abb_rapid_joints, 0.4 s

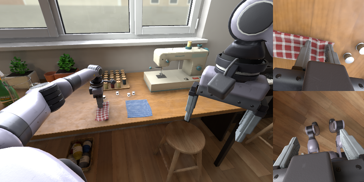R joints 96 -1 -66 79 92 -115 82, 403 27 1015, 0 0 -100, 0 -100 0, 94. L joints 70 51 -64 37 -106 86 -62, 511 574 767, 0 0 -100, 71 70 0, 36. Torso joints 282. Camera 132 51 1229, 70 48 -52, 57 -82 0
T_ROB_R: MoveAbsJ [96.0,-0.9,-65.7,79.1,91.6,-114.9,81.6], vmax, fine, tool0;
T_ROB_R: g_MoveTo 94.0;
T_ROB_L: MoveAbsJ [70.0,51.2,-64.2,36.5,-105.6,85.8,-62.0], vmax, fine, tool0;
T_ROB_L: g_MoveTo 35.5;
Set_torso [282.0];

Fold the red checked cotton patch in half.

T_ROB_L: MoveAbsJ [69.7,55.3,-63.7,45.6,-104.8,88.5,-57.4], vmax, fine, tool0;
